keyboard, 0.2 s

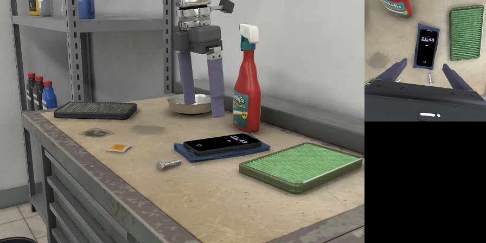R 44 205 889, 11 99 5, 42 0 -91, 121. Camera 1216, 0 26 96, 100 0 0

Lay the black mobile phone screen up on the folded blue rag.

> a10 r15 s4 z6
